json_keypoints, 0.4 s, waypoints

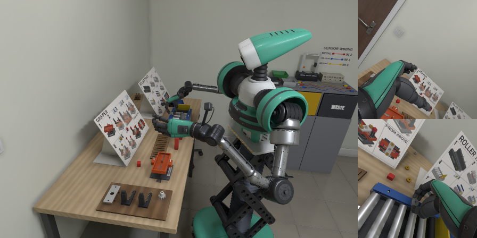R 280 -544 924, 0 0 -100, 85 -52 0, 19, tips 15 30 125, 24 63 126, 6 64 126, -10 40 66, -21 39 60. L 460 78 1226, 9 -99 -10, -100 -9 -2, 96, tips 15 12 123, 21 -106 124, 4 -106 125, -13 -107 122, -28 -104 102. Base. Camera 683 946 1686, -26 -85 -47, -96 28 3
{"right": {"points": [280.4, -544.2, 1044.1, 263.8, -534.2, 924.0, 296.9, -554.6, 924.1], "thumb": [15.2, 29.8, 124.8], "index": [24.3, 63.3, 125.6], "middle": [6.3, 64.1, 125.8], "ring": [-9.7, 40.4, 65.7], "little": [-21.1, 39.1, 59.7]}, "left": {"points": [449.7, 196.8, 1238.3, 402.6, 72.9, 1224.4, 518.1, 83.0, 1227.2], "thumb": [15.0, 12.0, 123.1], "index": [21.1, -105.6, 124.2], "middle": [4.0, -106.2, 125.3], "ring": [-12.6, -106.9, 121.5], "little": [-28.1, -104.4, 102.2]}, "base": [0.0, 0.0, 0.000]}

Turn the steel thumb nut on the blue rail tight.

{"right": {"points": [280.4, -544.3, 1043.5, 271.1, -538.8, 923.5, 289.6, -550.2, 923.5], "thumb": [17.4, 53.8, 115.7], "index": [21.8, 50.7, 121.1], "middle": [5.3, 49.2, 120.3], "ring": [-9.6, 40.4, 61.1], "little": [-20.1, 40.2, 54.6]}, "left": {"points": [449.7, 196.5, 1238.4, 402.6, 72.6, 1224.5, 518.2, 82.7, 1227.3]}, "base": [-0.1, 0.0, 0.000]}
